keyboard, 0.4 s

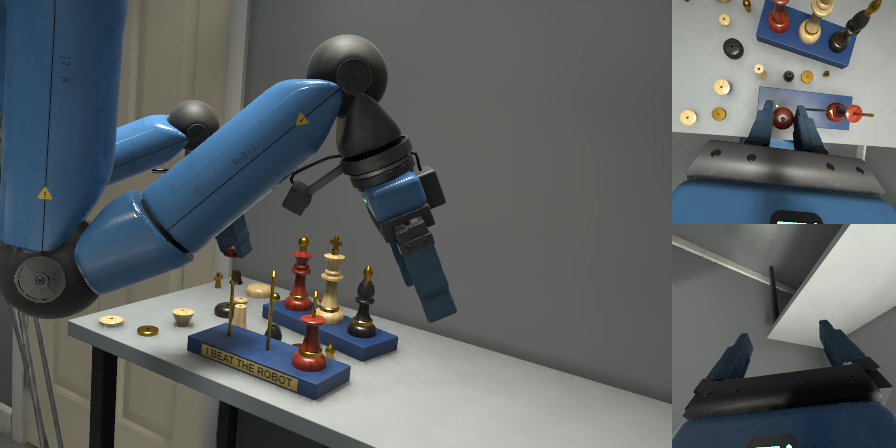R 110 186 661, 45 89 7, -10 -3 99, 94. L -142 271 1105, 28 88 38, 80 0 -60, 30. Base. Camera 467, 2 19 98, 99 -10 0

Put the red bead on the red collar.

L> d82 r9 s42 q1 x30
